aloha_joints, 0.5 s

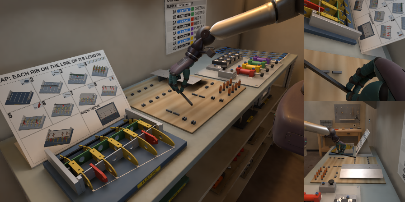R joints 65 75 74 100 -56 40 -40, 543 -43 92, 2 -3 -100, 54 84 -1, 1, tips 15 39 125, 24 55 125, 6 56 125, -10 42 56, -22 41 51. Torso joints 768. Base. Camera 76 590 444, 63 -62 -46, -72 -69 -7
[1.140, 1.316, 1.286, 1.745, -0.983, 0.697, -0.695, 0.02, 0.015, 0.039, 0.125, 0.024, 0.055, 0.125, 0.006, 0.056, 0.125, -0.010, 0.042, 0.056, -0.022, 0.041, 0.051, 0.768, 0.000, 0.000, 0.000]

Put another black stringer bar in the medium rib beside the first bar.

[0.886, 0.978, 0.991, 1.892, -1.128, 0.289, 0.027, 0.00, 0.016, 0.052, 0.120, 0.023, 0.050, 0.124, 0.006, 0.050, 0.122, -0.010, 0.042, 0.056, -0.021, 0.041, 0.051, 0.766, 0.000, 0.000, 0.000]
